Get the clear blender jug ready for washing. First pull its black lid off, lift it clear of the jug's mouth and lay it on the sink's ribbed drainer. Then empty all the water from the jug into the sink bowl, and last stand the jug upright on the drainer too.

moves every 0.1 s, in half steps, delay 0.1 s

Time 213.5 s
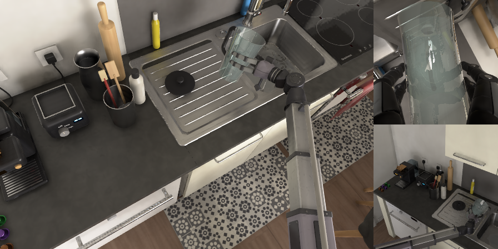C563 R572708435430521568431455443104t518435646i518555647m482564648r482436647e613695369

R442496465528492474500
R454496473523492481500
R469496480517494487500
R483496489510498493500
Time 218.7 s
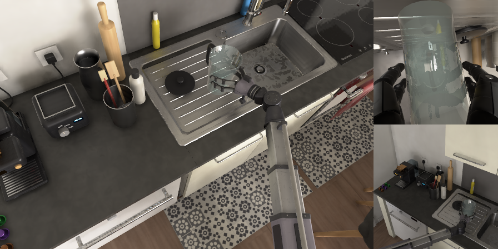C563 R558724427430520568429488431119t518429646i518564647m482571647r482430647e600712360

Rm500507495r500495497
Rm500501499r500498499
Rm500498501
Rm500497502
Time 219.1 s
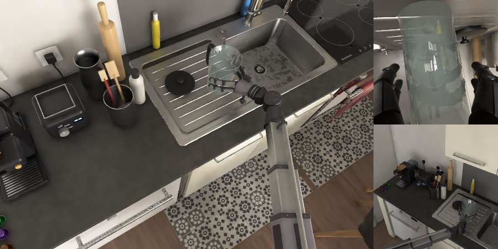C563 R558724427430520568429488431126t518420643i518579643m482582641r482420643e600712360

Rt500501500
R508500494t500495497i500506497m500504498r500495497
R517502483t500495496i500506496r500495496
R530502468i500505497m500505497
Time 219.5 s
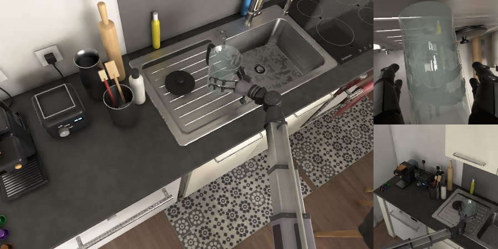C563 R558724427430521568429488431126t518419643i518581643m482581643r482419643e601712359

R541500455
R551500449t500499500m500501499
R557500446
R555500447
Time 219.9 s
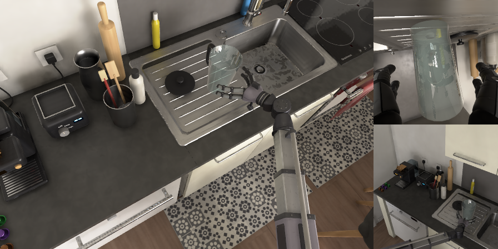C563 R567724418430521568429488431126t518415639i518585640m482585640r482415640e608712351

R551502449
R545502457498500500500
R534502468
R519500483500500500500
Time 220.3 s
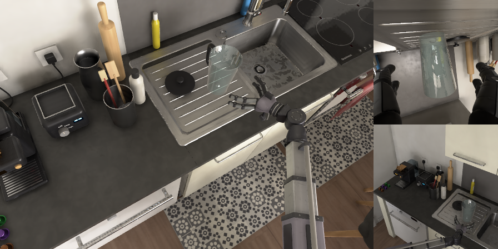C563 R579725406430521568429487431126t518414640i518585640m482585640r482415639e619712338

hold
R500500498
hold
R500500500
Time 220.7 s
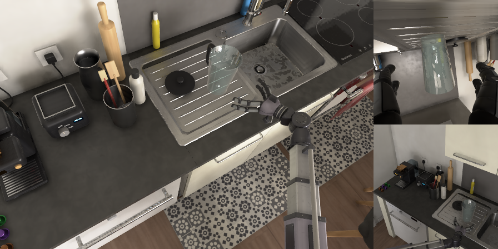C563 R581725404430521568429487431126t518414640i518585640m482585640r482415639e620712338

hold
hold
R500500502
hold
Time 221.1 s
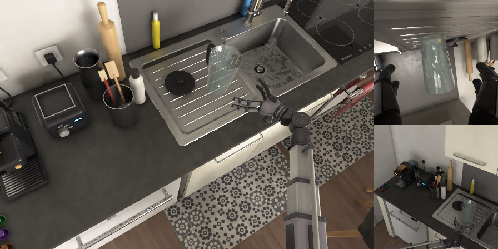C563 R581725404430521568429487431126t518414640i518585640m482585640r482415639e620712338

hold
hold
hold
hold
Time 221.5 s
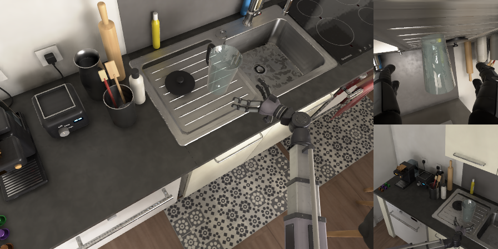C563 R581725405430521568429487431126t518414640i518585640m482585640r482415639e620712338

hold
hold
hold
hold
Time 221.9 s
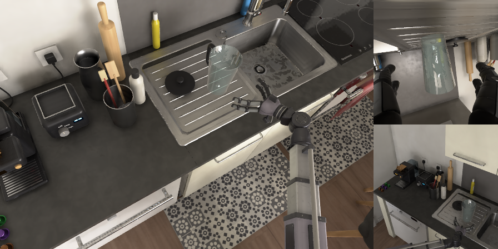C563 R581725405430521568429487431126t518414640i518585640m482585640r482415639e620712338

hold
hold
hold
hold
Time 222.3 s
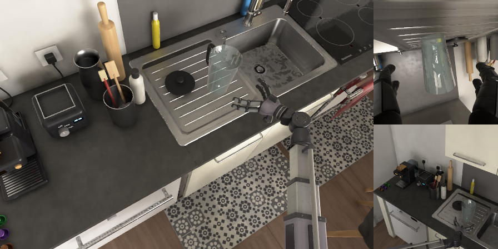C563 R581725405430521568429487431126t518414640i518585640m482585640r482415639e620712338

hold
hold
hold
hold
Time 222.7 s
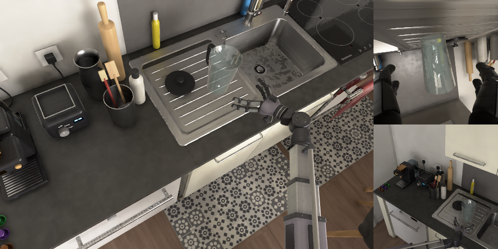C563 R581725405430521568429487431126t518414640i518585640m482585640r482415639e620712338

done
